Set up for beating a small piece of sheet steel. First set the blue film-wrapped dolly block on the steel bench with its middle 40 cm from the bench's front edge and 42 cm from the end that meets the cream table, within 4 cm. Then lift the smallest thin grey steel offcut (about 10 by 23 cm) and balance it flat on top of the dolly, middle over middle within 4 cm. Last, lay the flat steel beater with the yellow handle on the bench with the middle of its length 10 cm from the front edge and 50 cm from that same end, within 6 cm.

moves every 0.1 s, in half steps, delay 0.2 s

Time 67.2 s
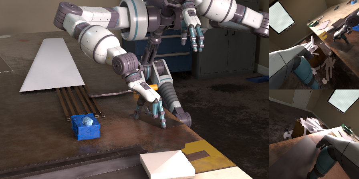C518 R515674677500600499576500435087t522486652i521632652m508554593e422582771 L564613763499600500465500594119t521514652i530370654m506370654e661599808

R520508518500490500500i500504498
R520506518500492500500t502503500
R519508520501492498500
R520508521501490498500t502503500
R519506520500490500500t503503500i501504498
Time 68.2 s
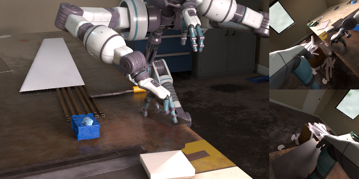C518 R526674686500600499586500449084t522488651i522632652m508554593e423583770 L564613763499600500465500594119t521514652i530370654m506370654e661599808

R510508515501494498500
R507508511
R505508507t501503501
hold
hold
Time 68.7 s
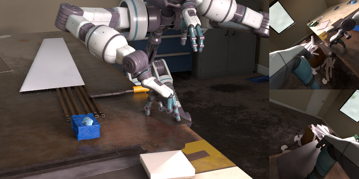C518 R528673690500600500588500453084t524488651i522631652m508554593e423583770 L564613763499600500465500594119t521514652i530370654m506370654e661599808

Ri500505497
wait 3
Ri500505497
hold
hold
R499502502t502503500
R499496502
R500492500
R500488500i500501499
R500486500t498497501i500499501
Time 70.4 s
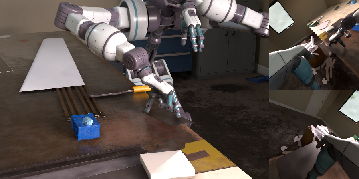C518 R528670690500600499588499453084t522486652i522629653m508554593e422582771 L564613762499600500465500594119t521514652i530370654m506370654e661599808

R503500499500494500500
R505500496500490500500
R509500492500486500500
R510500490500480500500
R514500487500476500500
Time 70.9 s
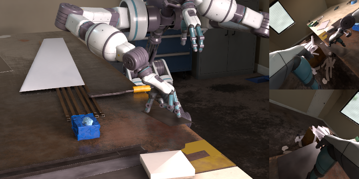C518 R529670689500600499591499459084t522486652i522628653m508554593e424583769 L564613762499600500465500594119t521514652i530370654m506370654e661599808

R515500486500474500500
R515500486500472500500
R515500486500472500500
R515498486502472501500
R516498484502472501500
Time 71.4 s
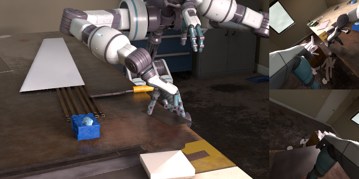C518 R533670685500600499599499483085t522486652i522628653m508554593e430589764 L564613762499600500465500594119t521514652i530370654m506370654e661599808

R518500485500472500500
R515500486500472500500
R515500486500472500500
R516500484500472500500
R518502485501472503500
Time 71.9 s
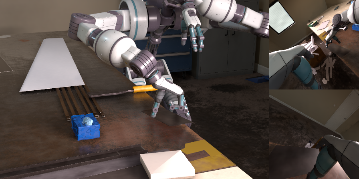C518 R537669681501600500600499509085t522486652i522628653m508554593e441593759 L564613762499600500465500594119t521514652i530370654m506370654e661599808

R517500487501472503500
R518506489501476503500
R517510491500480500500
R515510495500484500500
R509510496500488500500
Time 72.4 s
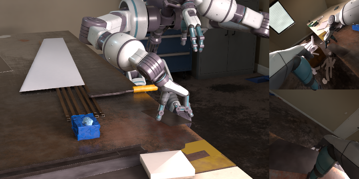C518 R542670678500600500595500533085t522486652i522628653m508554593e454597754 L564613762499600500465500594119t521514652i530370654m506370654e661599807

hold
R503502499499498502500
hold
hold
hold
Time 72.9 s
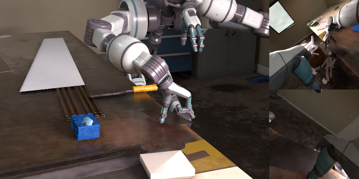C518 R543672677500600500592500538085t522486652i522628653m508554593e458598752 L564613762499600500465500594119t521514652i530370654m506370654e661599808

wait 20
R500502500
R502506501
R503510502
R503512502
R503510502
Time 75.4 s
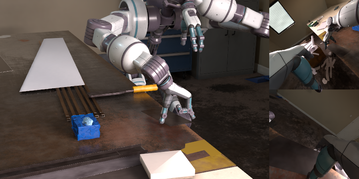C518 R544673678500600500593500538085t522486652i522628653m508554593e458598752 L564613762499600500465500594119t521514652i530370654m506370654e661599808

R503510502
R502510501
R501506498
Rt500503501
hold
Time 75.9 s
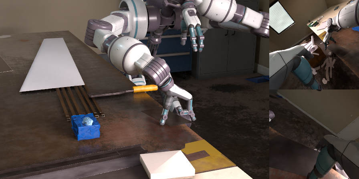C518 R544674678499600499593501538086t521484651i522628653m508554593e458599752 L564613763499600499465500594119t521514652i530370654m506370654e661599808

R500504500
Rt500504501
hold
R502506501t500504501
hold
R504504505t500505502
R508504507t500506502
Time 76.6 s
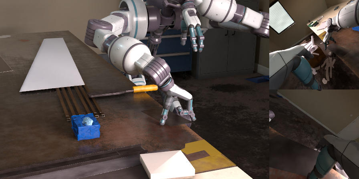C518 R544674678499600499593502538087t521484651i522628653m508554593e458598752 L564613763499600500465500594119t521514652i530370654m506370654e661599808

R509504508
R511504509t501507502
R510504510
R510504510
R511506509t502506501
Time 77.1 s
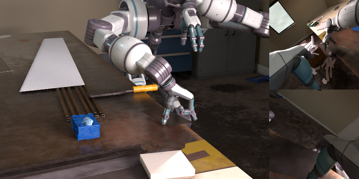C518 R546674680499600499593502538085t521485651i522628653m508554593e458598752 L564613763499600500465500594119t521514652i530370654m506370654e661599808

R511506509
R510504510
R510504510
R508504507t502504501
R506506506
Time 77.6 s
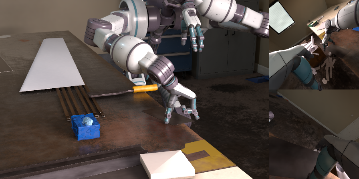C518 R549674682499600499592502538083t521488652i522628653m508554593e457597752 L564613763499600500465500594119t521514652i530370654m506370654e661599808

hold
hold
Rt502503501
hold
hold
Rt503504501
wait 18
R504506505
R506506506
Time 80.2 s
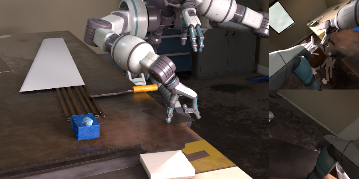C518 R550674683499600499592502538082t522488652i522628653m508554593e458597752 L564613763499600500465500594119t521514652i530370654m506370654e661599808

R507504508
R505506507
R505506507
R506506506
hold
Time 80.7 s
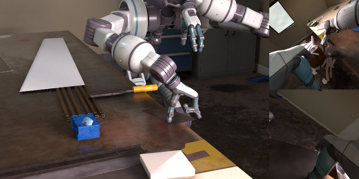C518 R551674685499600499592502538082t522489652i522628653m508554593e457597752 L564613763499600500465500594119t521514652i530370654m506370654e661599808

hold
hold
R499496502
R499488502t501503500
R500482500
R500480500t499497500
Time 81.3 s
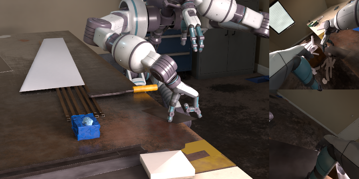C518 R551673685499600499592501538080t524491652i522628653m508554593e457596753 L564614762499600500465500594119t521514652i530370654m506370654e661599808

R498478499t498495500
R498480499
R498480499t499498500
R498480499
hold
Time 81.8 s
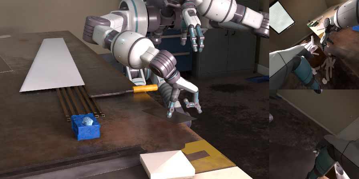C518 R551667685500600500593501538084t522486652i522628653m508554593e456594753 L564613762499600500465500594119t521514652i530370654m506370654e661599808

hold
hold
R500500500
hold
Ri501501500m500500505
Ri504502500m499504525
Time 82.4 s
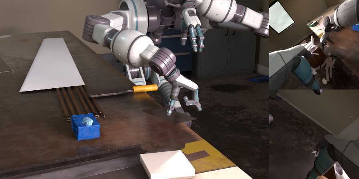C518 R551666685500600500593500538084t522486652i522628653m508554593e456593753 L564613762499600500465500594119t521514652i530370654m506370654e661599808

Ri506502500m498530551
Ri507501500m498559553
Rm499570535
hold
Rm500524501
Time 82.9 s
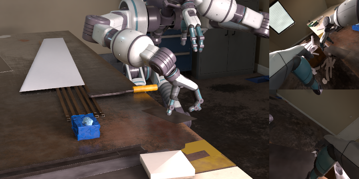C518 R551666685500600500593500538110t522486652i529627654m506606653e456593753 L564613762499600500465500594119t521514652i530370654m506370654e661599808

hold
hold
hold
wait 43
R502500501499498502500t500506501i500501499m500498500 L507500499e511488509
R504500505497496505500t500510501i500497499m500494500 L515502502e522478517
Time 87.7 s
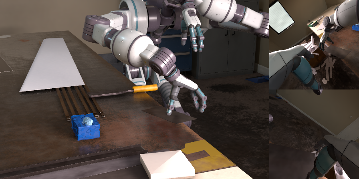C518 R551666685500600500593500538119t522486652i530625655m506630654e456593753 L564613762499600500465500594119t521514652i530370654m506370654e661599808

R507498508493492508500t500512501i500494499m500491500 L528500504e533468528
R507498508491490511500t500511500i500493499m500489500 L536502505e543460538
R507496508490488513500t500511500i500492499m500489500 L546500503e551458548
R507498511489488515500t499511500i500491500m500489500 L551502504e554458554
R508498514488488516500t500511500i500489500m500489500 L553502505e551458556
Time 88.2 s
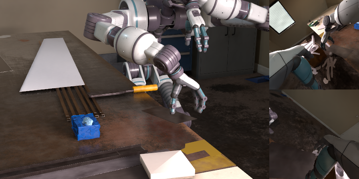C518 R552665686492599493589510544094t522502653i530616654m506617654e458590753 L572614763500600500465500594119t521514652i530370654m506370654e670590816

R509496512488486516500t500512500i500489500m500489500 L552500506e550460558
R509494512488486516500t500511500i500489500m500489500e512488500 L553500507e545468558
R506498513488486516500t500510500i500489500m500489500e517480498 L553502507e542488552
R506496513489486515500t500509500i500489500m499489500e519468499 L553502505e536504546
R508496514489486515500t500508500i500489500m499489500e521470500 L551502504e534510542
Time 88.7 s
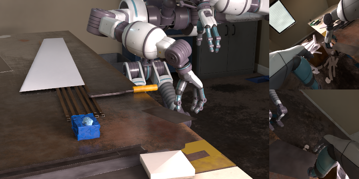C518 R553665689480596480580528553060t521519653i529599654m506600654e462584752 L586614765499600500465500594119t521514652i530370654m506370654e683581831

R508500514488488516500t500501500i500498500m500499500e519478499 L550502505e534508545
R508498514488488516500t501513498i500491499m500496499 L550500505
R506500513489486515500t500499500i500499500m500498500 L550502505
R506498513489486515500t500502500i500498500m500495500 L550502505
R508498514488486516500t500505500i500496500m500498500e520490497 L550502505
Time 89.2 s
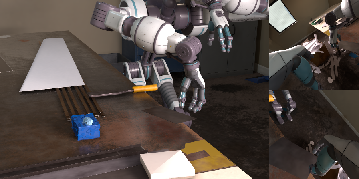C518 R555664692470590467568544558038t522531652i529587654m506591654e467578752 L599615766499600500465500594119t521514652i530370654m506370654e691584843

R508498514488486516500t501519496i500488498m500495499e511506497 L550504505
R505500515488486516500t499500500i501500500m500499500e508520493 L551504504
R505500515489488515500t499493501i500505501 L551504504
R506500513489488515500m500502501 L546502503
R506498513487488515500e501536494 L541502505e516506537
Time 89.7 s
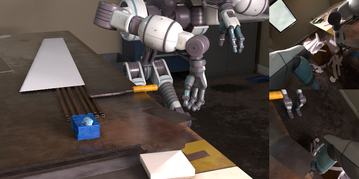C518 R556663695463580454553559560032t521533652i530585654m506587654e470578752 L613616768499600500465500594119t521514652i530370654m506370654e698588855

R504504516485488514500e495548493 L532502504e513502530
R498512515484488512500e495524497 L520502502e507500520
R501508514482488511500 L509500500
R501510519482488511500e500500500
R501508519482488511500
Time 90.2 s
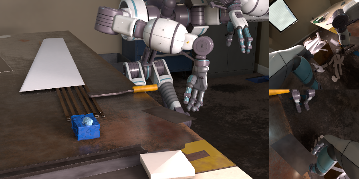C518 R557664698460568439539573556040t521528653i529588655m506588655e470583751 L620616768499600500465500594119t521514652i530370654m506370654e701589861

R497512517482488511500
R498510515483488509500e500502500
R499510518483488509500e498510499
R499510518482488511500e501512498
R498514520482488511500e499518497 L500502500
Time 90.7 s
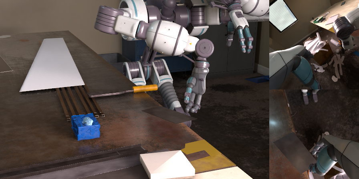C518 R557665702463553424526585547040t521528653i529588655m506588655e470583751 L620616769499600500465500594119t521514652i530370654m506370654e701588862

R500512516482488511500e499520497
R498514515482490511500e499522497
R499518511481490510500e499524497
R497530510482490508500e502534497
R497534505482492508500e502540497
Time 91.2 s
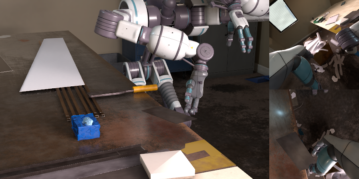C518 R557669706467536413513593534040t521528653i529588655m506588655e471589750 L620616769499600500465500594119t521514652i530370654m506370654e701589861

R496534502483492506500e504542498
R497530501488494505500e501536498
R497522501492496502500e503528499
Re500514500 L500498500
hold
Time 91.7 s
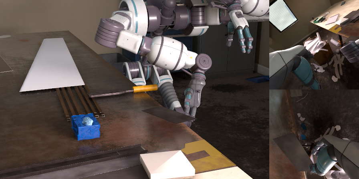C518 R556676706471523407507597522040t521528653i529588655m506588655e471598749 L620616768499600500465500594119t521514652i530370654m506370654e701589861

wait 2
R498500499t501504500i500496500m500496500
R496500495t501506500i500494500m500495500
R493500492499502502500m500495500
R491500488t500504500i500495500m500495500
R489500487500504500500i500497499m500499499
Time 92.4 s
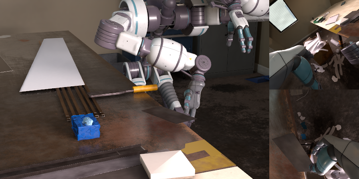C518 R555676706471522407507598521032t522532653i529584655m506585655e470599749 L620616768499600500465500594119t521514652i530370654m506370654e701589861

R486500488t501512497i500491498m500496499
R487500486500504500500t500501500i500499500m500499500
R486500485t500505499i500497500m500498500
R487498486500504500500t501510497i500493498m500495499
R486498488500504500500t499497501i500502500m500500501e495504501
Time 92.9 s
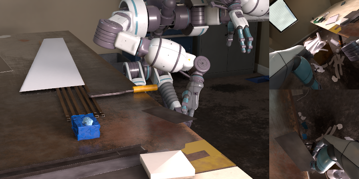C518 R552676702468522408507598521019t522539652i529577654m506580654e469598750 L620616768499600500465500594119t521514652i530370654m506370654e701589861

R489498487m500501501e495506501
R491500488500502500500
R493500492500502500500t500496501m500501500
R496500495
hold
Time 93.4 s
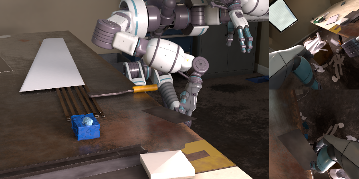C518 R549676699465522409507598521023t521537653i529579654m506580655e467599750 L620616768499600500465500594119t521514652i530370654m506370654e701589861

hold
R500500500
hold
Rt500503500m500498500
Rt500506500i500497501m500495500
Rm500495500
Rt500505500i500496500m500495500
Rt500505500i500494500m500495500
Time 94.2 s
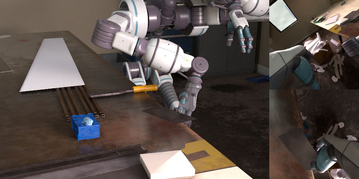C518 R549676698465522409507598521018t521539653i529579655m506577655e467599750 L620616768499600500465500594119t521514652i530370654m506370654e701589861

Rt500505500i500494500m500495500
Rt500505500i500494500m500495500
Rt500505500i500493500m500494500
Rt500505500i500493500m500494500
Rt500501499i500498499m500499499
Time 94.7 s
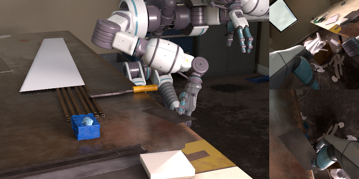C518 R549676698465522409507598521003t522547653i529571655m506570655e467599750 L620616768499600500465500594119t521514652i530370654m506370654e701589861

Rt501510496i500493496m500497497
Rt502523490i500486493m501493495
Rt504534484i499478489m501488494
hold
Ri497478490
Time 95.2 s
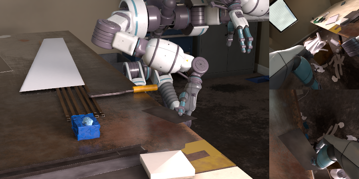C518 R549676698465522409507598521000t522551652i530567654m506567654e467599750 L620616768499600500465500594119t521514652i530370654m506370654e701589861

hold
hold
Rt505531485i497478489
hold
hold
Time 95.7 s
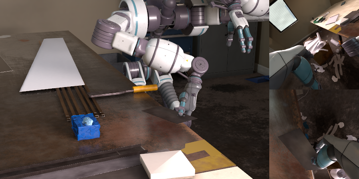C518 R549676698465522409507598521000t520552652i530567654m506567654e467599750 L620616768499600500465500594119t521514652i530370654m506370654e701589861

R500496500
R498494499
R498492499
R500488500
R500484500i493478489m501488494
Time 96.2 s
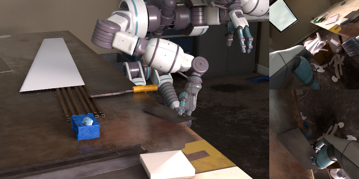C518 R549675698465522409508598521000t523552652i536566654m506567654e467598750 L620616768499600500465500594119t521514652i530370654m506370654e701589861

R500484500
R500484500
R500484500t506531484
R501482498
R500484500
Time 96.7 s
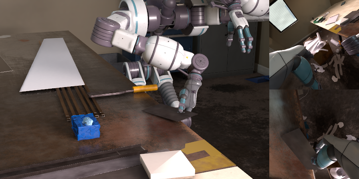C518 R549671698465522409507598521000t521552652i529567654m506566654e466595750 L620616768499600500465500594119t521514652i530370654m506370654e701589861

R500488500e500502500
R500494500
R498498499
R498498499499502502500
hold
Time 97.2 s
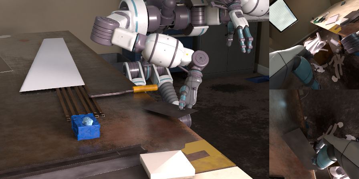C518 R549669698465522409508598521000t521552652i529567654m506566654e465595751 L620616768499600500465500594119t521514652i530370654m506370654e701589861

hold
R500490500t507531485m501490495
R498482499
R494470499
R490464497
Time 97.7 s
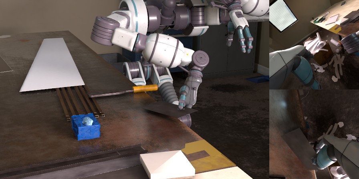C518 R549667698464521409507598520000t521552652i529567654m506566654e466594751 L620616768499600500465500594119t521514652i530370654m506370654e701589861

R487460495
R483460490500498500500e477482508
R474468485501496503500e465490510
R464478482
R456490480501496503500
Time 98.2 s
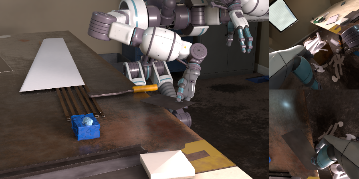C518 R545658696466522409507598520000t522552652i529567654m507566654e460589752 L620616768499600500465500594119t521514652i530370654m506370654e701588862

R454492476
R452496475501494503500e454500515
R452496475501494503500e454504515
R452496475501494503500
R452496475499494502500
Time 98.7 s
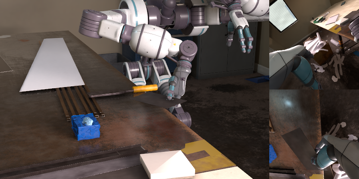C518 R534655690469522407504598521000t522552652i529567654m507566654e448588756 L620616768499600500465500594119t521514652i530370654m506370654e701589861

R452494475499496502500
R453498478501496503500
R451496477501494503500e459506520
R450498474501494503500
R450498474501494503500
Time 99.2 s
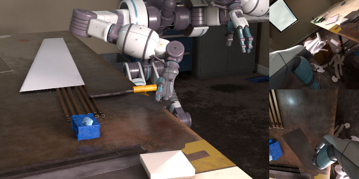C518 R521655683473521406502598522000t522552652i529567654m507566654e437588761 L620616768499600500465500594119t521514652i530370654m506370654e701589861

R450498474501494503500
R449494473499496502500
R449494473499496502500e465504521
R449494476501494503500e461508524
R449498476501494503500
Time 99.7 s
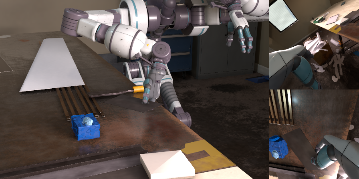C518 R508654676477521405499598522000t522552652i529567654m507566654e427588767 L620616768499600500465500594119t521514652i530370654m506370654e701589861

R449498476501494503500
R450496474501494503500t508531485m500491495
R450494474
R450496474499496502500e472506521
R449498476500494504500e472510521
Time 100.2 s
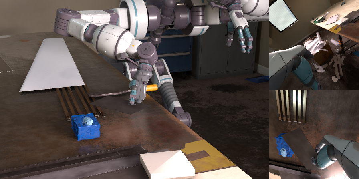C518 R495653668482521404496597522000t522552652i529567654m506566654e418588772 L620616768499600500465500594119t521514652i530370654m506370654e701588862

R449500476500494504500e476510518
R452502475
R452504475500498500500
R454504476500498500500
R453508478
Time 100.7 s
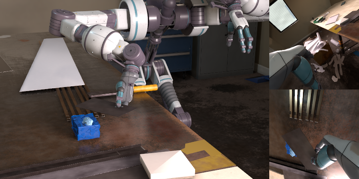C518 R481653661485521403494597522000t522552652i529567654m506566653e412590777 L620616768499600500465500594119t521514652i530370654m506370654e701589861

R458508481
R466508483
R476506486
R483506490
R490502497
